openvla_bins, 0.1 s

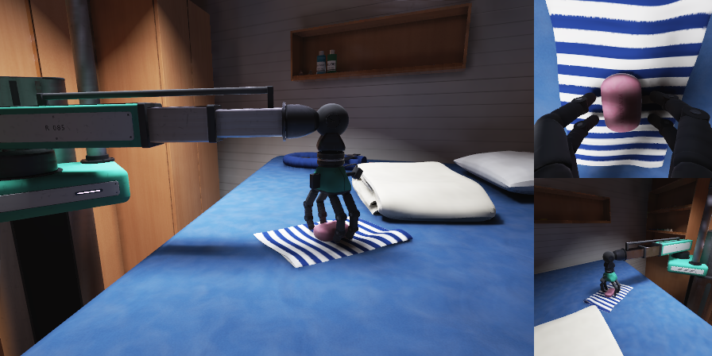R 145 117 746, 3 98 21, 49 17 -86, 75, tips 18 -45 146, 18 45 146, -18 45 146, -18 -45 146. Camera 298, -2 -98 -21

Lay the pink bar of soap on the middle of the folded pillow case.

128 120 126 128 128 128 152 128 128 128 128 128 128 128 128 128 128 128 128
